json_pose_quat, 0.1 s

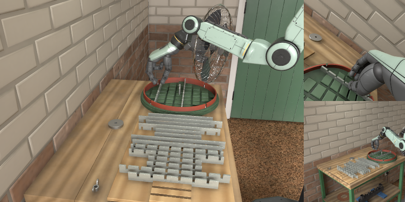R 572 -334 76, 2 -1 -100, 95 -31 3, 12, tips 19 41 148, 30 72 149, 8 72 150, -13 49 79. Base. Camera 776 733 514, -14 -88 -44, -99 16 -1
{"arm": {"position": [0.572, -0.334, 0.076], "rotation": [0.011, 0.809, 0.587, 0.007], "gripper": 0.012, "thumb": [0.019, 0.041, 0.148], "index": [0.030, 0.072, 0.149], "middle": [0.008, 0.072, 0.150], "ring": [-0.013, 0.049, 0.079]}, "base": [0.000, 0.000, 0.000]}

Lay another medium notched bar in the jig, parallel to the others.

{"arm": {"position": [0.574, -0.321, 0.077], "rotation": [0.010, 0.799, 0.601, 0.008], "thumb": [0.019, 0.042, 0.148], "middle": [0.008, 0.071, 0.149]}}
